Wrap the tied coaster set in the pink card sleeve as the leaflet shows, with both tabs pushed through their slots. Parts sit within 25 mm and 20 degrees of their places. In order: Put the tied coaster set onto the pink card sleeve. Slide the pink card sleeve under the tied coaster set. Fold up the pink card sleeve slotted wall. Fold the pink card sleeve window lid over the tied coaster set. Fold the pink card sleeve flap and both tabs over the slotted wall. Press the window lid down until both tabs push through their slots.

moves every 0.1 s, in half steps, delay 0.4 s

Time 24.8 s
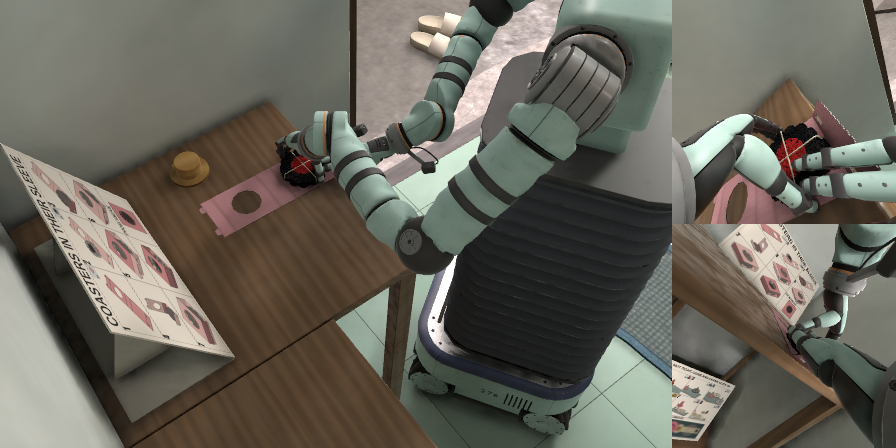C554 R500783482459591491411458481027t547587563i522622579m504631583e573730553 L476772482499600501572502431081t513512602i518409603m503411605e529725401

Ri502494506m499491509 L503498501t500502499i500499499m500499500
Ri502494507 Lt500502499i500499499m500498500
Rm500491509 Lt499502499i500498499m500498500
Ri502494507 Lt500504498i500494496m500494497
Lt499508496i500492495m500489493
Ri501494506m500491509 Lt502507497
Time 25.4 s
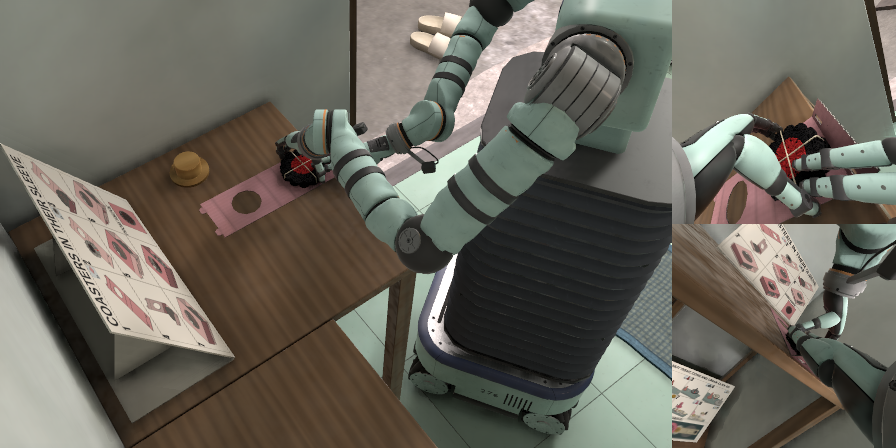C554 R500783482458590491412457481026t547587563i523621580m504630585e573730553 L476772482500600500573500432081t513514601i518407602m503410605e529725402

Ri500495505 Lt500504497
Ri500495505 Lt499501499
Ri500495506 Lt499501499
Ri499494506
Ri499495505
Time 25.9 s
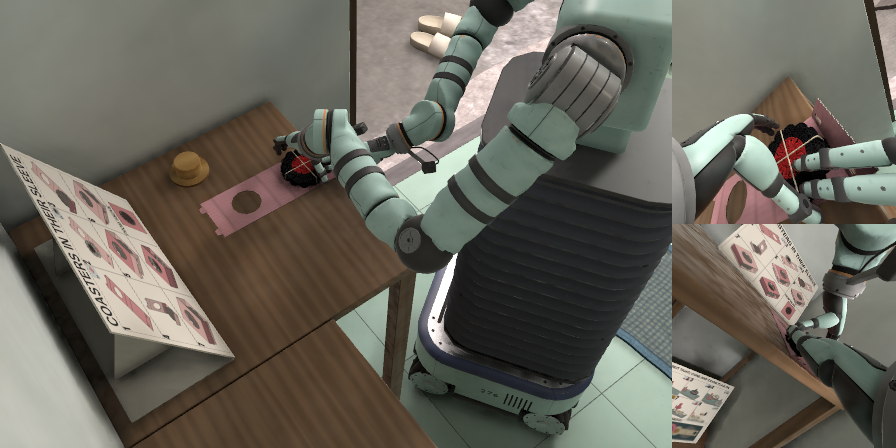C554 R501782482458590491412457481025t547587563i524620581m504629585e573730553 L476772482500600500573500432081t514522597i518399597m503398598e528725402

L500492500
Ri499495505m500492509 L491468489500502500500
L482446476500506500500
L465460455500510500500
Ri499495506m500491509 L451490436500512500500
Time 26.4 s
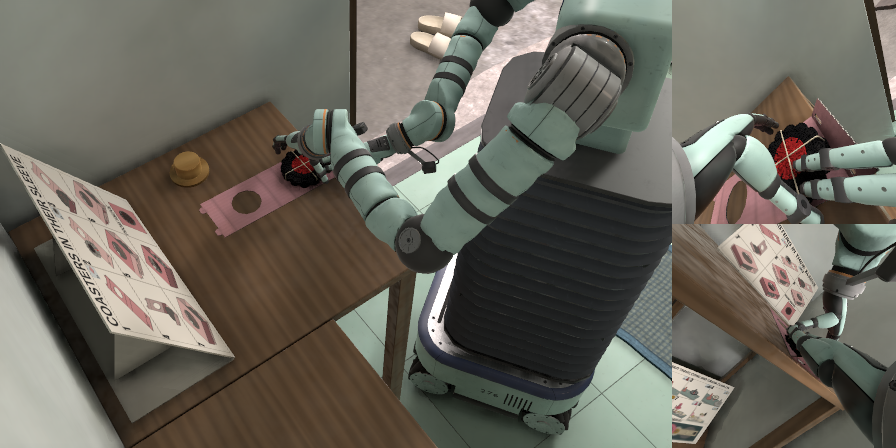C554 R501782482458590491412457481025t547587563i523620581m503629585e573730553 L476771482500600500573500432081t513523596i518398597m503398598e528725402

Rm500490509 L445506428500514500500
L444510426500514500500
Rm500492508 L442510427500514500500
Ri499494506 L444508431500512500500
Rm501492508 L465504455500508500500
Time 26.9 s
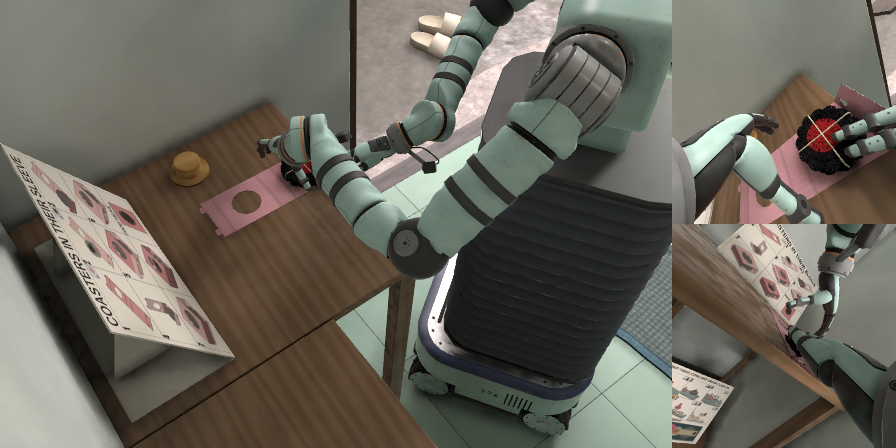C554 R501782482458590491412457481025t547587563i523621582m503629586e573730553 L466765468500600500566500425081t513523596i518398597m503398598e525716393

L491500484
Ri499496504
Ri499495504
hold
hold
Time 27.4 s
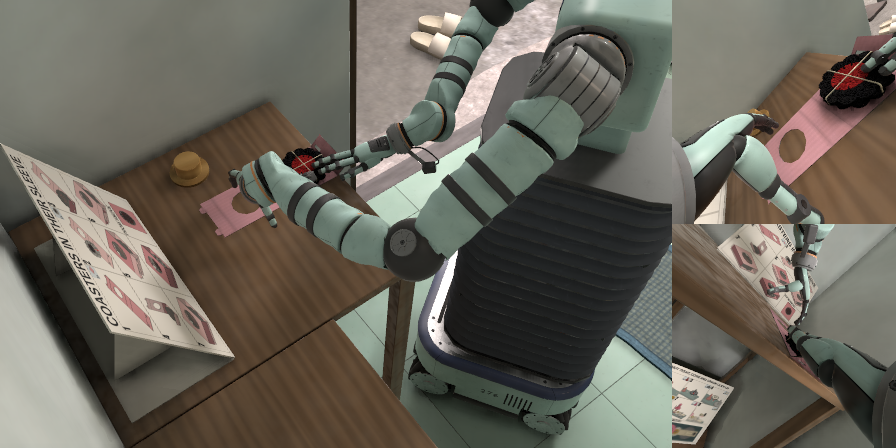C554 R501782482458590491412457481025t547587563i522620582m503629586e573730553 L455768454500600500559500419081t513523596i518398597m503398598e523711390

Ri499494506 L501498502
Ri500494506 L499500503
hold
hold
Rm501492508
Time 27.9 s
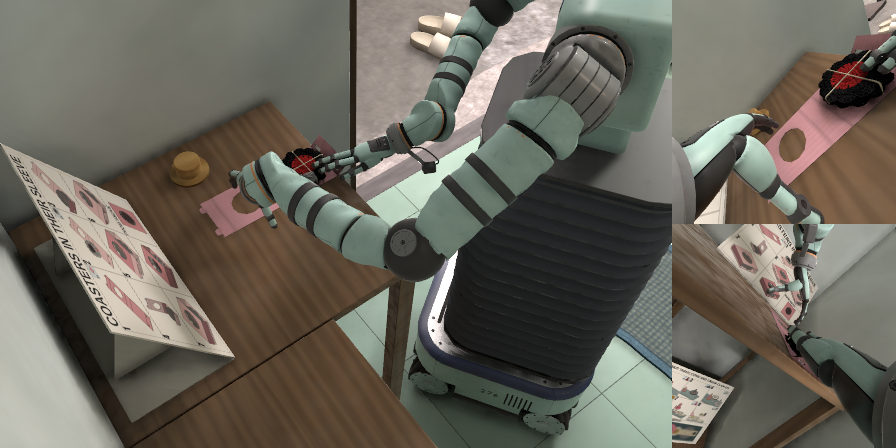C554 R500782482458590491412457481025t547587563i522620581m503629586e573730553 L455768454500600500559500419081t513523596i518398597m503398598e523711390

hold
Li499501500m500501500
Lt500498501i498503502m500512504
Lt500494504i496507505m500541498
Lt500490506i496510506m501557479
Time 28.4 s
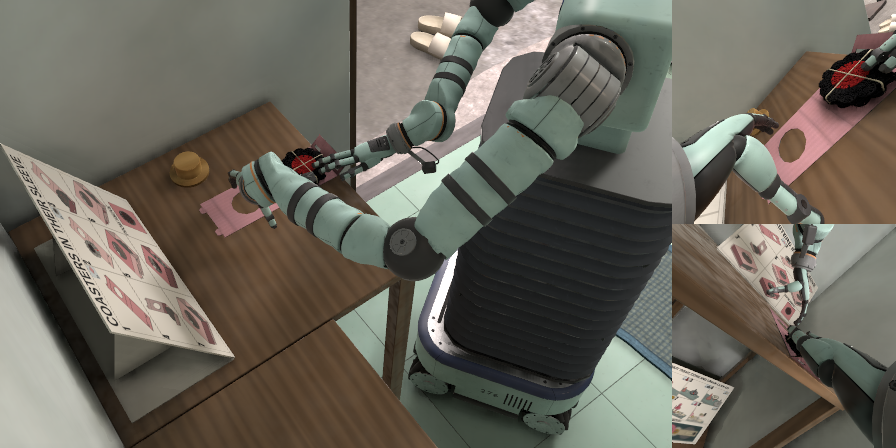C554 R501782482458590491412457481025t547587563i522620582m504629586e573730553 L454768454500600500559500419081t513523596i518399597m503398598e523711390

Lt502490506i497510505m502549467
Ri501495506 Lm502525470
Lt500496501
hold
Ri501496505 Lm500501496
L502502499t499492500i499505501
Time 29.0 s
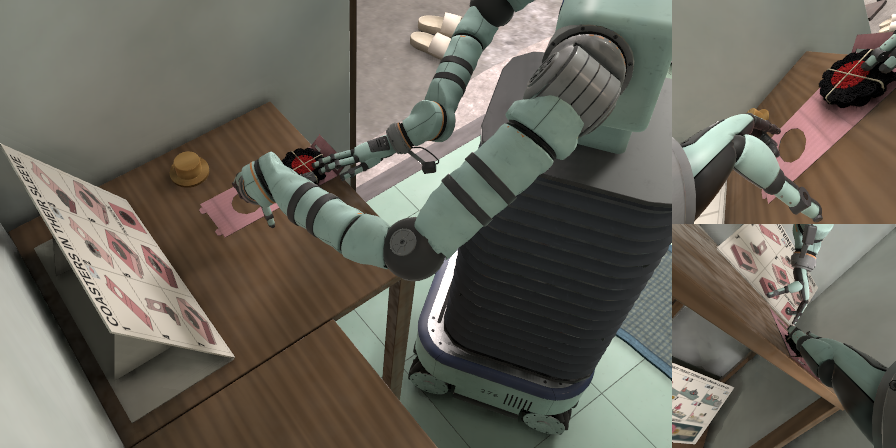C554 R501782482458590491412457481025t547587563i522620581m504629586e573730553 L454768454500600500559500419067t514513602i513409603m505459575e523711390

L500510500t499488497i499510499
Rm500492508 L500516500t500483490i500511495
Ri500496504 L500518500498502501500t500486488i500512488m500500499
L500518500t501489490i501511488
Ri500497504m499492508 L500518500500502500500t500494495i500510492
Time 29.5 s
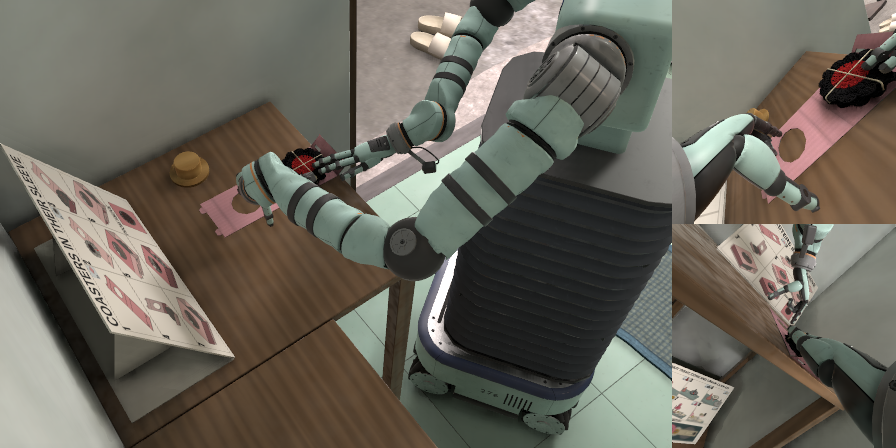C554 R501782482458590491412457481025t547587563i523621582m504629586e573730553 L454769454500600500559500419055t513506603i513414605m505463563e523712390

L500514500i500503497
L500506500t500497500i500503500
Ri501496505 Lt500498500i500502500
Ri501496504m500492508 Lt500499500
hold
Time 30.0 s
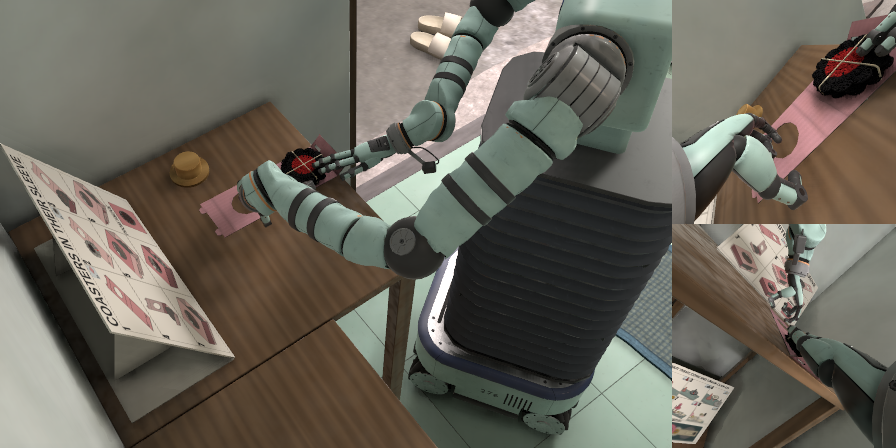C554 R501783482458590491412457481026t547587563i522621581m504629585e573730553 L454774454500600500558500418026t513487591i513433592m505463562e523714393

Ri501496504 Li500501500
L503502501i500502500
L503506501t500497500i500504499m500500498
Ri501497503 L500506500t500499500i500500499m500501500
L500506500i500499500m500500501
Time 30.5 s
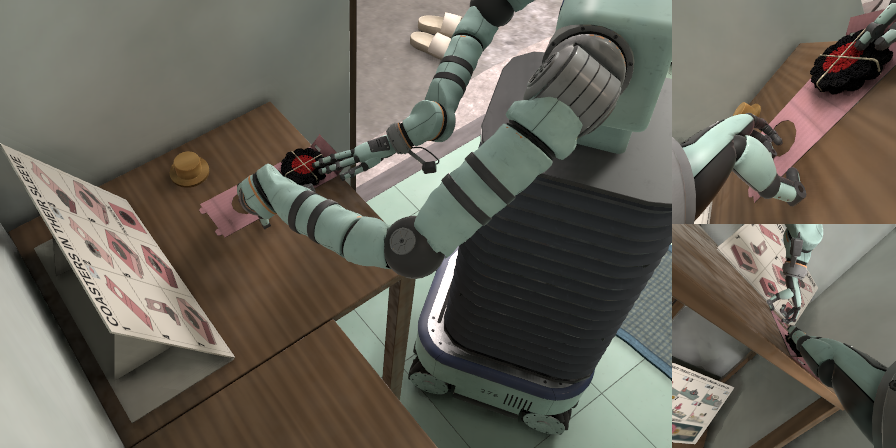C554 R501782482458590491412457481025t547587563i522620582m504629586e573730553 L454775454500600500558500418024t513485591i513436592m505463562e523714393

Ri500497502 L501506502t500501500m500500501
Ri500497502 L503504501
R501498502500500500500i500497501m500493507 L501498502
Ri501498500 Li500498501
R501500502
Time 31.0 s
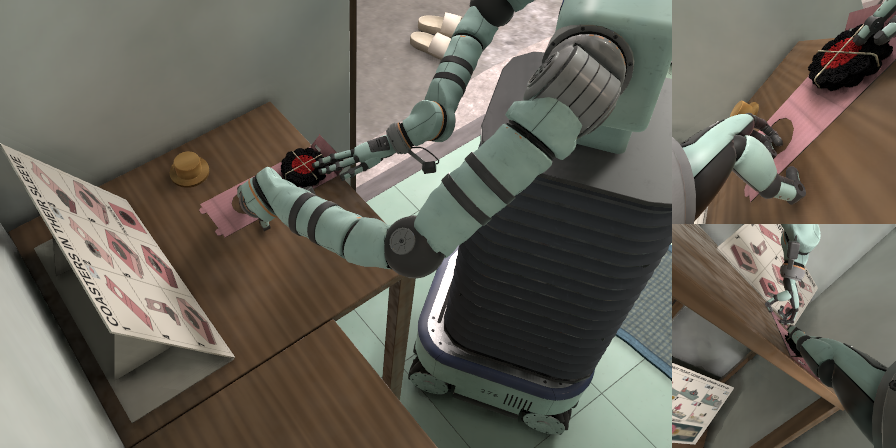C554 R501782482458590491412457481025t547587563i523620582m504628586e573730553 L454777454500600500558500418021t513484590i514437591m505464562e523715394

Ri500498499m500495505
Ri500500499m500496505
Ri500501498m500496504
Ri500501500 L503498501t500499500i499499501
Rm500496504 Lt501496500i500504501
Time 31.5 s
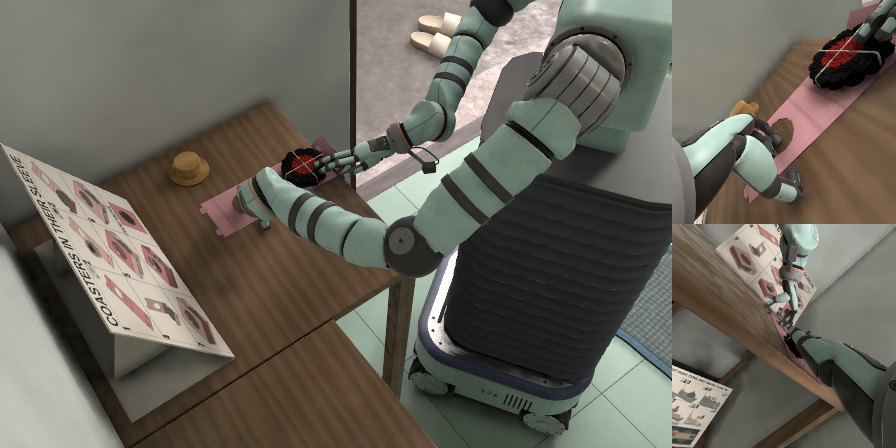C554 R500782482456590491413455481023t547587563i523618582m504627588e573730554 L454777454500600500558500418022t513485590i514437591m505463562e523715394

hold
Ri499499502m500496504 Lt501496500i501505500
Rm500496504 L503500498i501505500
Ri500500501m500497503 Lt500498500i500505500
Ri500501500 L503498501t500498500i500504501
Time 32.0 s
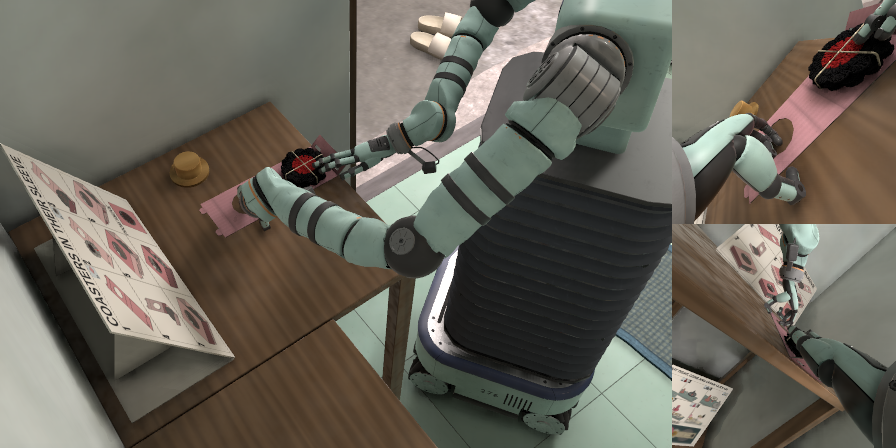C554 R500782482457590491412456481024t547587563i523619581m504628587e573730553 L454777454500600500558500418020t513483590i514438591m505463562e523715394

Lt500497500i500504501
Ri500500501 Lt500497500i500504500
Ri500501500m500497503 Lt501497500i501505500
Lt501497500i501505500
Rm500498503 Lt500497500i500500501
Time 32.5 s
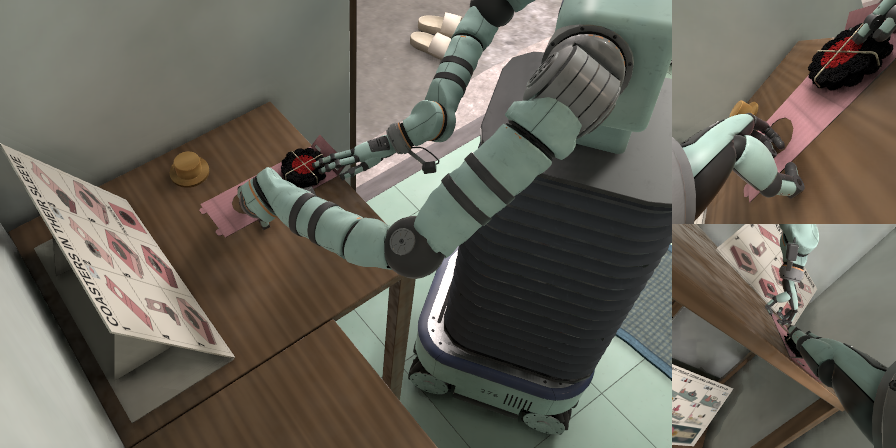C554 R500782482457590491412456481025t547587563i523620581m503628587e573730553 L454777454500600500558500418012t514479591i514445591m505463562e523715393

Ri500501499 Lt500500499i500501499
Rm500497503 Lt500497498i500504498m500500498
Rm500495505 Lt500495497i501506497m500500497
hold
Rm500498501 L502500499m500500497
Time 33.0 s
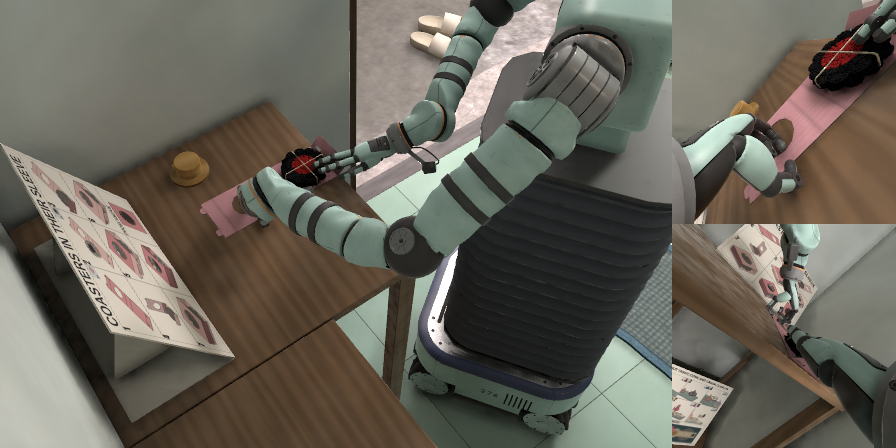C554 R500782482457590491412456481026t547587563i523621581m504629586e573730553 L454777454500600500558500418008t514476591i515448592m505463562e523715393

Rm500498501
Lm500500497
Rm500497503
hold
L503496501m500500498
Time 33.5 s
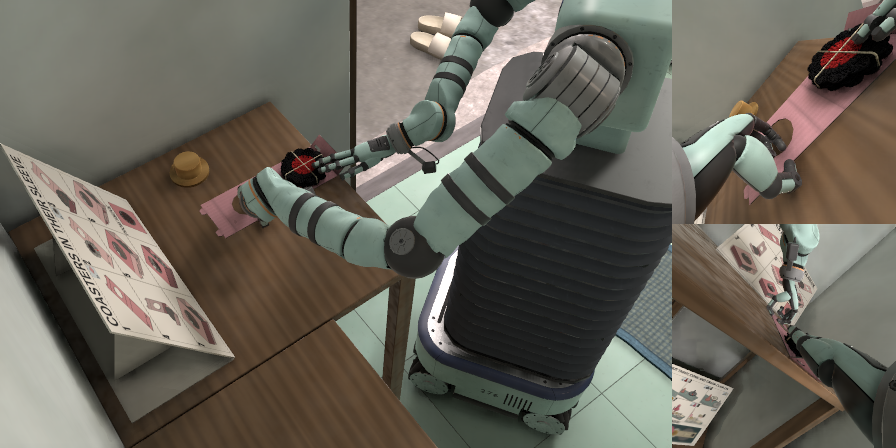C554 R500782482457590491412456481026t547587563i523622580m504628586e573730554 L454777454500600500558500418008t514476590i515448591m505463559e523715393

L503490501498500504500
L504482502494500510500t500497498i500505498m500500498
L507472505490500515500t500499499i500503499m500499498
L510462506488500519500m500499500
L513456511483500523500m500500501
Rm500497504 L520454514481500527500m500500502
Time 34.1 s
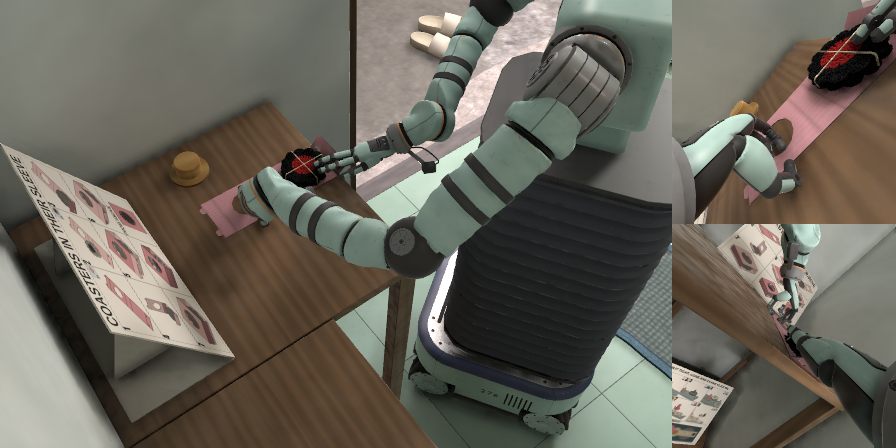C554 R500782482457590491412456481026t547587563i523622580m504628585e573730554 L454776454498600498558500418008t514476590i515448591m505463555e524714392

Rm500497504 L525454516481500527500
L528456521480500530500t501496499i501504499m501500500
Rm500498503 L532462523480500530500t501496499i501504499m500500499
R503498501500500500500 L498502497502500496500t500498501i500501501m500501507
L484516488t500497501i500503501
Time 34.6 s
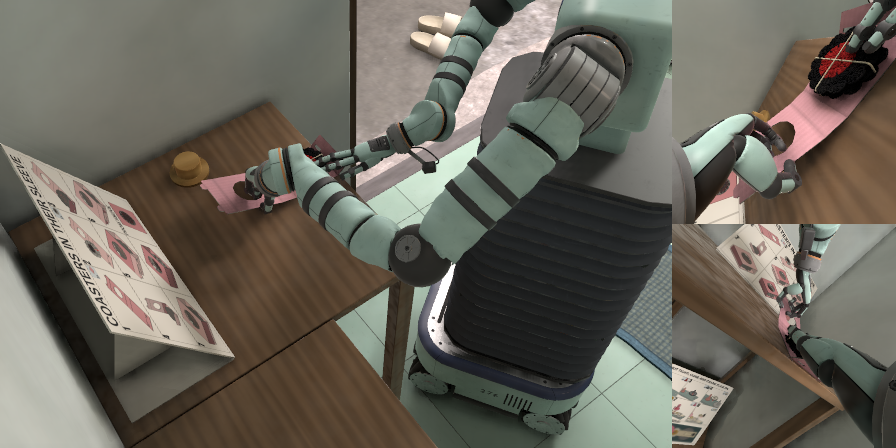C554 R500782482457590491412456481026t547587563i523622580m504628586e573730554 L457766456477596484558500418006t514475590i515450591m505463555e526714388

R500498500m500499501 Lt500497501
Rm500498502 Lt500496501i500504501
Rm500499502 Lt500496500i501504500
Rm500499501 L503498501t499501500i499495500
L496504498506500490500t499508500i498488500
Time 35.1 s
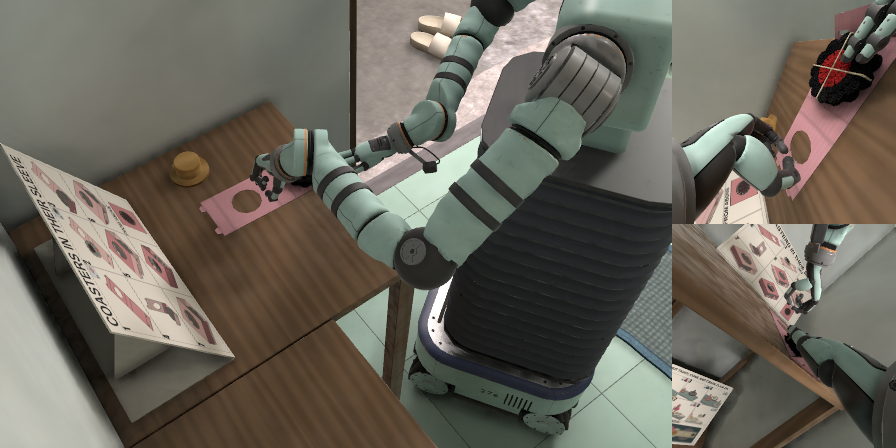C554 R501782482457590491412456481026t547587563i523622580m503629586e574730554 L458763457471593479558500418000t515471590i516454591m505464561e527714388

Rm500499501 L492512493513500479500t499514500i498484500
L488516491517500474500t499514500i498485500
L486516492518502476500
L486520492518502476500t499505500
L488524491517500477500t500503500
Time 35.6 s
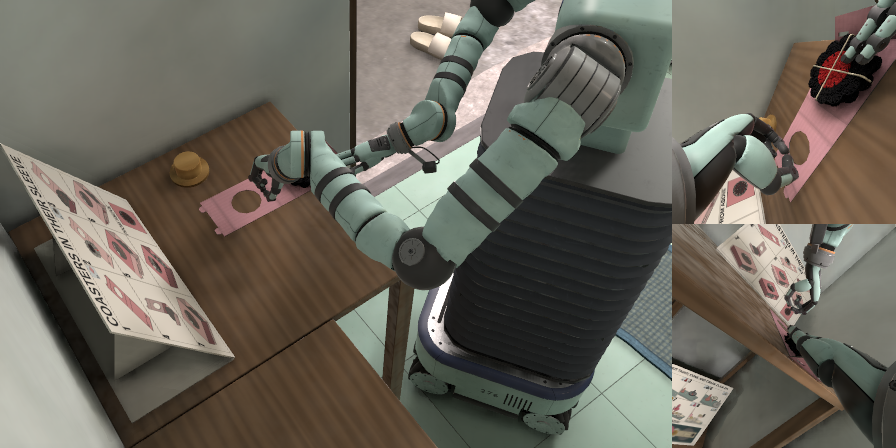C554 R501782482457590491412456481026t547587563i523622580m503628587e574730554 L458764456476595482558499418004t514472591i515448592m505464562e525713388

Rm500500499 L493530495512500484500
Rm500500499 L497530499505500493500t500501500
L502520499
Rm501500498
Rm501500498
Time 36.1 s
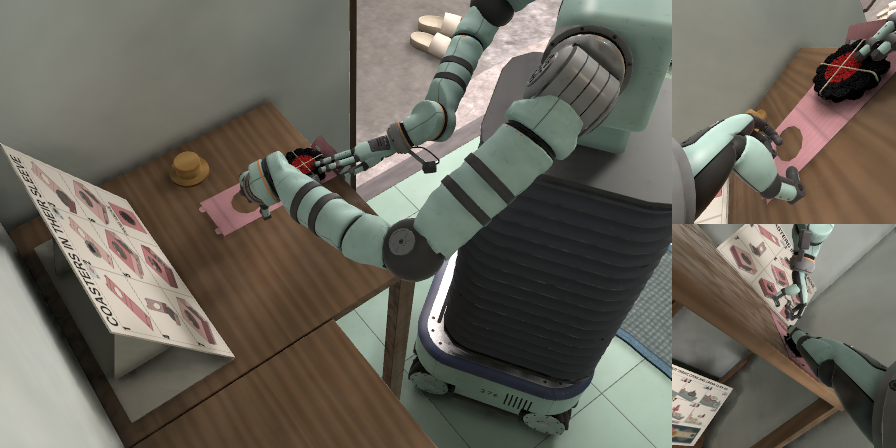C554 R501782482457590491412456481026t547587563i523622580m503628587e574730554 L454771454498600499557500418022t513485591i513436592m505464562e522712391

Rm500500498
Rm500501497
Rm500501496
Rm500502495
Rm500502494 L501494502
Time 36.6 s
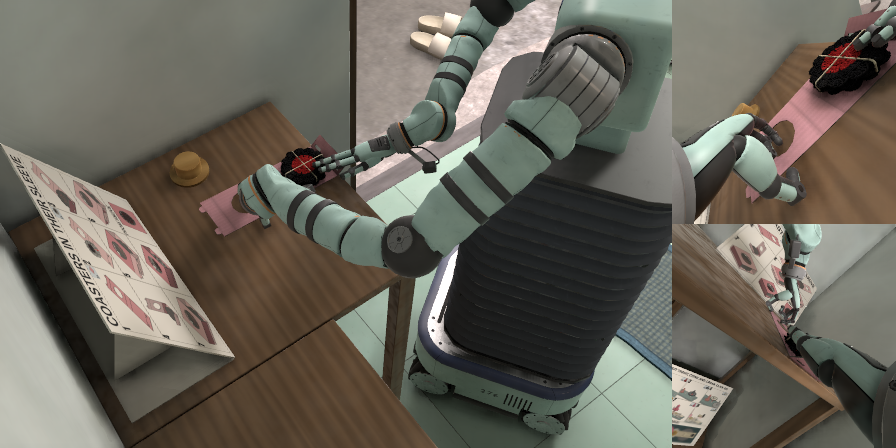C554 R501782482457590491412456481026t547587563i523622580m504628587e574730554 L454775454500600500557500418023t513485591i513436592m505464562e522713392

Rm500500499
Rm500499502
Rm500498504
Rm500498504
L503498501
Rm500501500 L503502501
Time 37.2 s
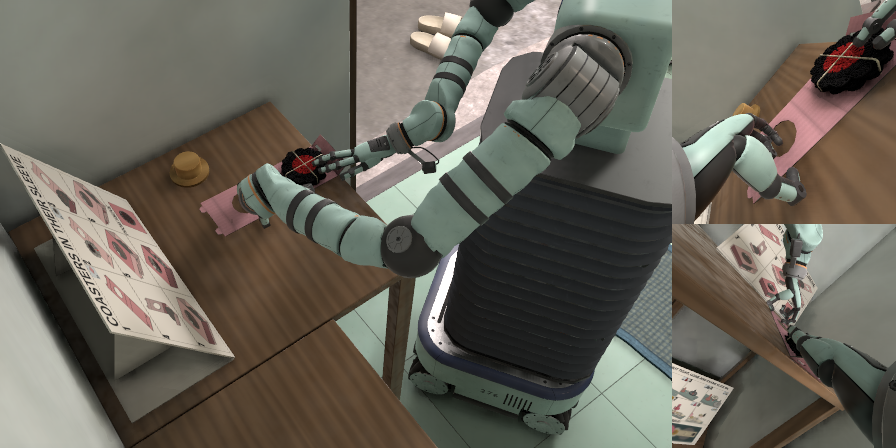C554 R500782482457590491412456481027t547587563i523622580m504630582e574730554 L454775454500600500557500418023t513485591i513436592m505464562e522713392

Rm500499501 L503506501
Rm500500501 L503506501
L503504501
L503504501
L503496501
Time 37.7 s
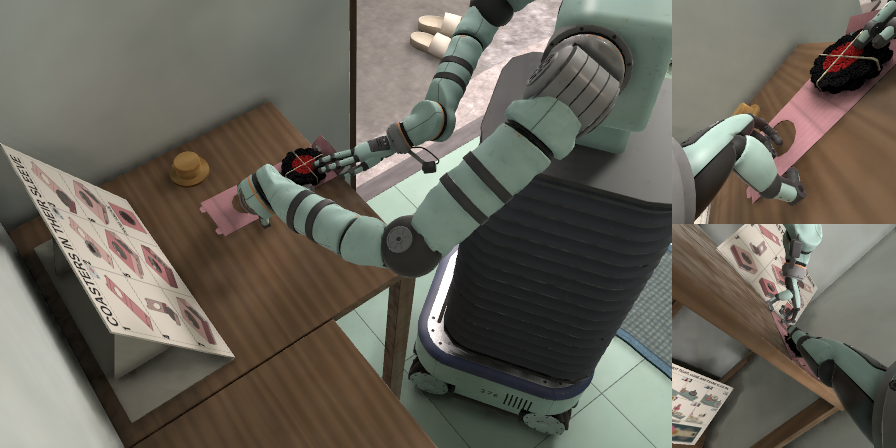C554 R501782482457590491412456481026t547587563i523622580m504630585e574730554 L454776454500600500557500418023t513485591i513436592m505464562e522713393

hold
Rm500497503
hold
Rm500498502
Rm500501498
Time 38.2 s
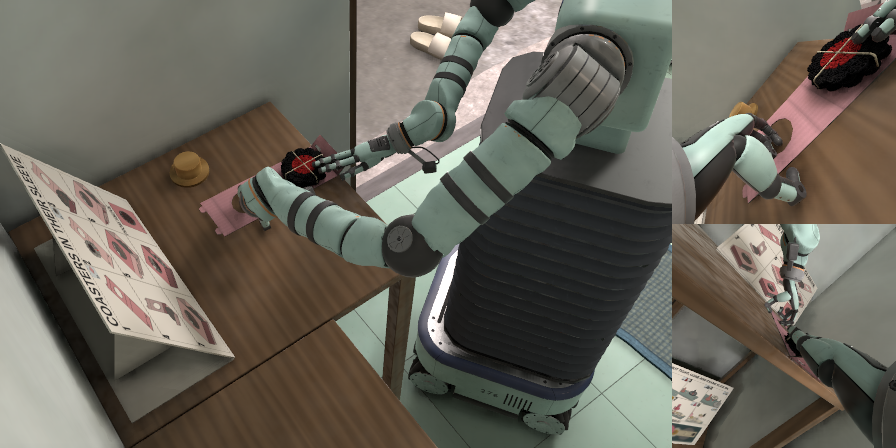C554 R501782482457590491412456481026t547587563i523622580m504630585e574730554 L454777454500600500557500418023t513485591i513436591m505464562e523714393

Rm500500499
Lt501495500i501505500
hold
Rm500499501 Li501505500
Lt500497500i500505500
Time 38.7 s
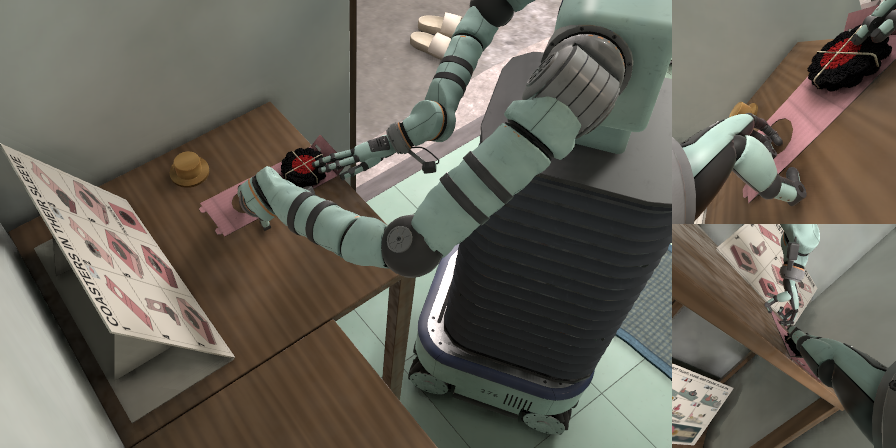C554 R500782482457590491412456481026t547587563i523622580m504629585e574730554 L454777454500600500557500418023t513485591i513436591m505464562e523714393

Li500505500
Lt500498500i500505500
Lt501497500i501505500
Rm500499502 Lt501497500i501505500
Lt500496500i500505500
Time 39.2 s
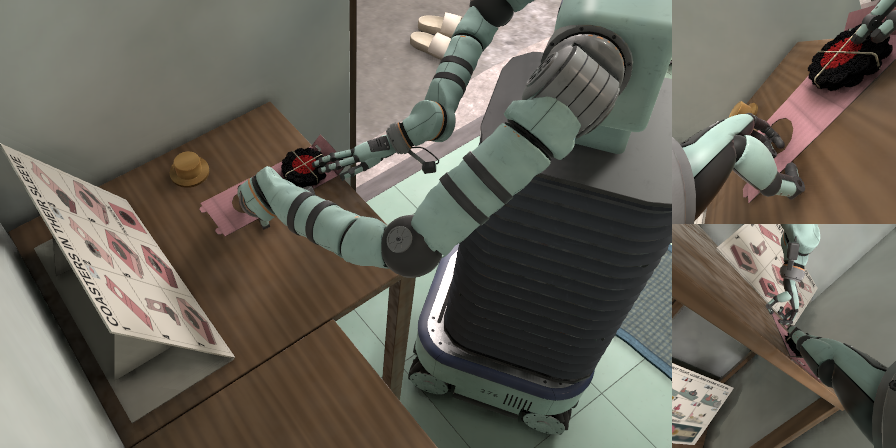C554 R500782482457590491412456481026t547587563i523622580m504629585e573730554 L454777454500600500557500418013t514479591i514444591m505464562e523714393

Lt500496500i500505500
Rm500500501 Lt500499499i500502499
L503500501t500496497i501504497m500500498
Lt500494497i501506496m500500497
L503498501
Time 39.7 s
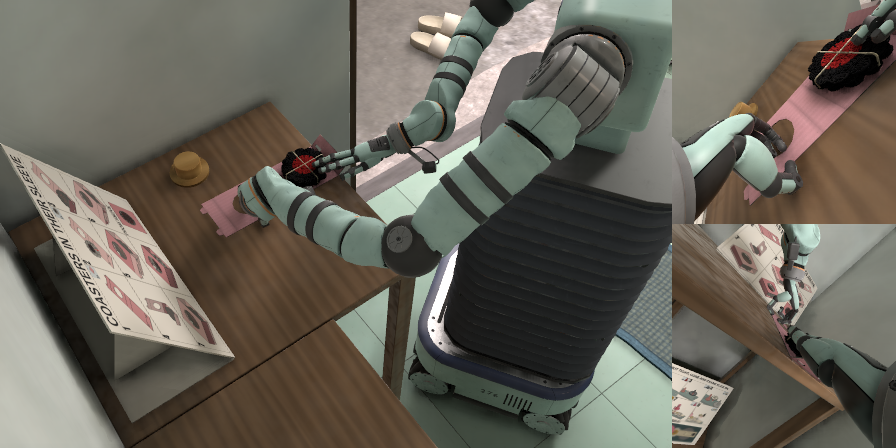C554 R501782482457590491412456481026t547587563i523622580m504629586e574730554 L454777454500600500557500418008t514477592i515449592m505464562e523714393

Lm500500497
Lm500500497
hold
Lm500500497
Rm500499500
hold
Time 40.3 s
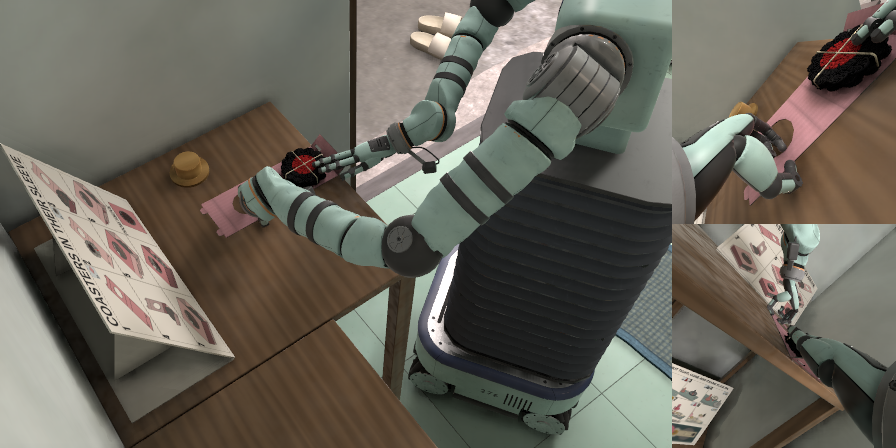C554 R501782482457590491412456481026t547587563i523622580m504629585e574730554 L454777454500600500557500418008t514476591i515449592m506464558e523714393

Rm500500499 Lm500500498
Rm500499500
Rm500499501
Lm500499499
hold
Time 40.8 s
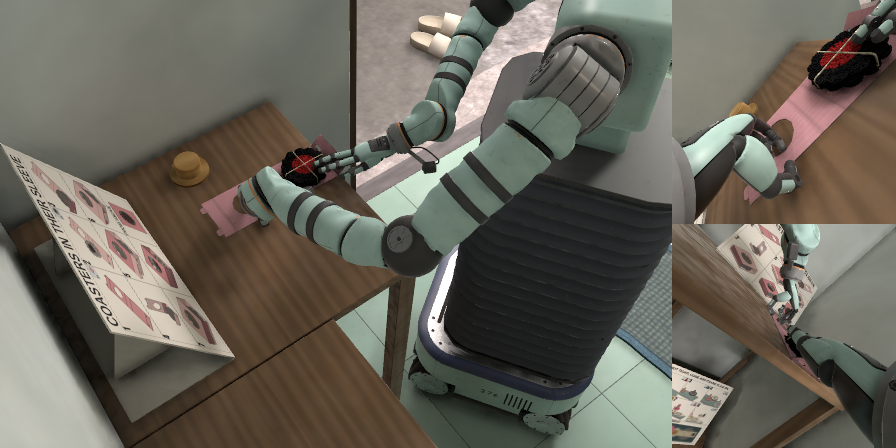C554 R501782482457590491412456481026t547587563i523622580m504629585e573730554 L454777454500600500557500418008t514476591i515449592m506464554e523714393

hold
Rm500499502 L503490501497500506500
R503500501 L504480502492500514500
L506470503488500519500
L510462506483500523500
L515458510481500527500
L520456514480500530500
R501498502i500499501 L524458518479500533500
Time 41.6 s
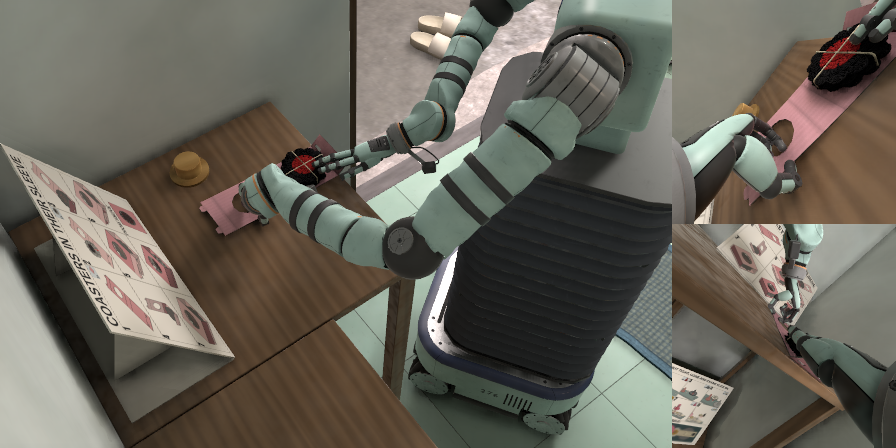C554 R501783482457590491412456481027t547587563i523622580m504630585e574730554 L454774454494600495557500418008t514476591i515449592m506463553e523712390

L530460520478500534500
L534464522476500535500
Rm500497503 L535468524476500535500t502494497i502508497
L535474524479500531500t501496499
R503498501500500500500i500499501 L500498500502500499500t500502502i499499503m500501509
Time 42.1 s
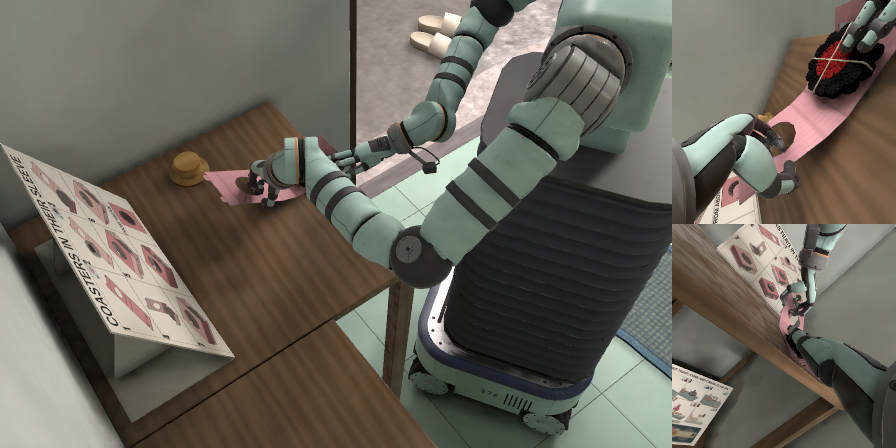C554 R501782482457590491412456481027t547587563i523622580m503630584e574730554 L458764457467592477557500418008t513476591i515449592m506463553e527715388

Lt500499502i499501503
R500498500m501498502 Lt500497502i500502502
Rm501498503 Lt500495500
Lt500495500
Lt500499500i499497500
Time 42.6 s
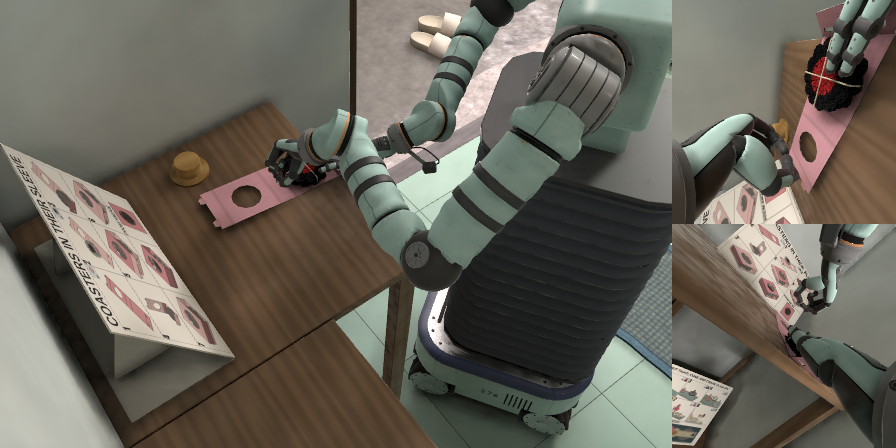C554 R501782482457590491412456481026t547587563i523621581m503629585e574730554 L461759460453582468557501418000t515471590i516455591m506464557e529718390

Rm500499502 L496502498506500490500t500505500i499491500
Rm500497502 L489510493514502476500t500511500i498487500
Rm500496504 L483514491517504469500t499516500i498484500
Rm500495505 L483512491519502468500t499512499i498487499
Rm500499500 L482512489521502467500t499509500
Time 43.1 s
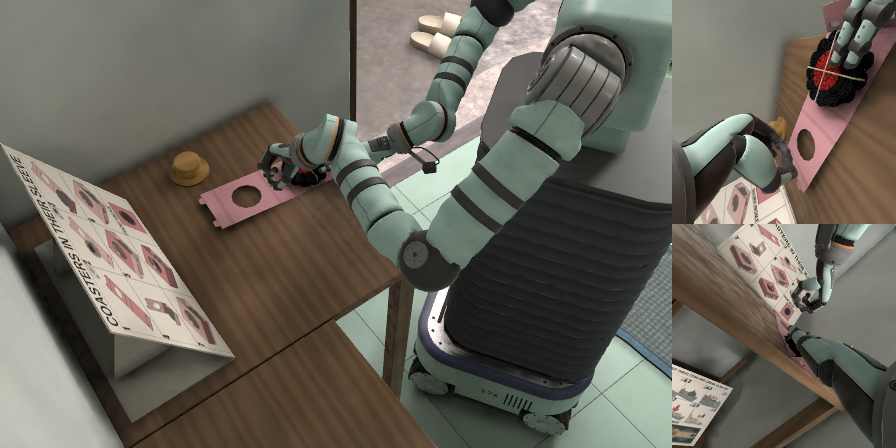C554 R501782482457590491412456481026t547587563i523621581m504629586e574730554 L461759459454583469557500418000t515467591i516456592m506464562e529717389

L482514492521502469500
Rm501500499 L482518489521502469500
Rm501500499 L482524489521502467500
Rm501499499 L487534494517502477500
Rm500499498 L495544499509502488500
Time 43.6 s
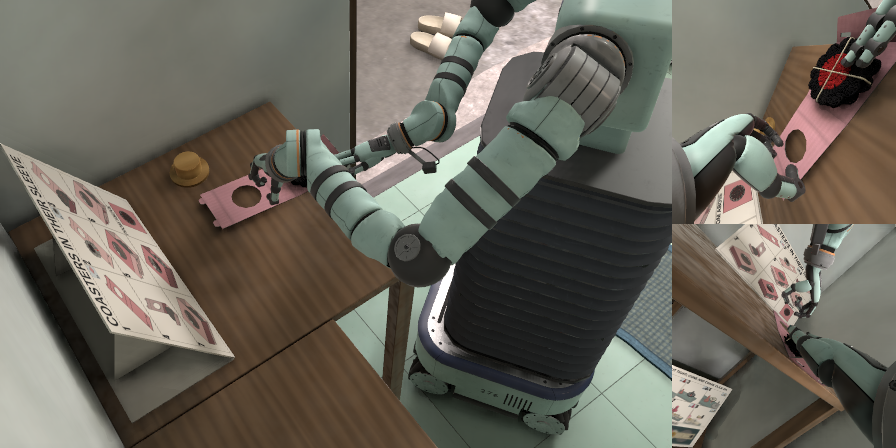C554 R500782482456589491413455481025t547587563i523621581m504627588e574730554 L457764457480597485555499417021t514484590i514437591m506464562e523710388

L500536500
Rm500496501 L503520501
Rm500500498
Rm500499500
Rm500500501 L503496501
